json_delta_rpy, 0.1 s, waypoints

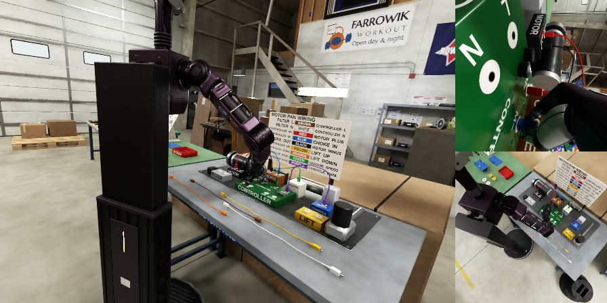R 412 -383 55, 52 -57 -63, 78 62 9, 0, tips 12 33 103, 13 53 106, 6 38 53, -8 36 47, -18 35 43. Base. Camera -684 -568 463, 91 34 -24, 37 -93 8

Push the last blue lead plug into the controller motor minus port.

{"arm": {"position": {"x": -4.2, "y": 3.0, "z": 0.4}, "rotation": {"roll": -2.5, "pitch": 3.6, "yaw": -0.1}, "grip": 0.02, "thumb": {"thumb_x": 0.0, "thumb_y": -3.0, "thumb_z": 0.0}, "index": {"index_x": 0.0, "index_y": 2.0, "index_z": 0.0}, "middle": {"middle_x": -0.3, "middle_y": 0.2, "middle_z": 1.7}, "ring": {"ring_x": -0.1, "ring_y": 0.1, "ring_z": -0.2}, "little": {"little_x": 0.2, "little_y": 0.1, "little_z": 0.0}}}
